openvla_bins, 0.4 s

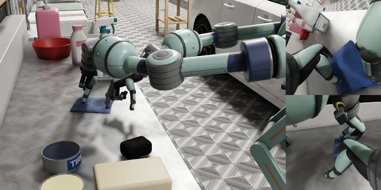R -82 37 1218, -12 98 -19, -95 -5 31, 51, tips 15 0 124, 14 89 126, 7 44 74, -10 40 66. L -211 8 1309, -30 93 20, 5 22 -97, 54, tips 16 0 124, 16 -94 126, 6 -44 74, -10 -40 66. Camera 1419, -1 -93 -37

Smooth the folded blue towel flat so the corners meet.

158 104 133 128 128 128 141 128 128 128 129 131 128 128 128 128 128 128 128 130 103 103 129 128 123 142 128 128 128 127 129 128 128 128 128 128 128 128
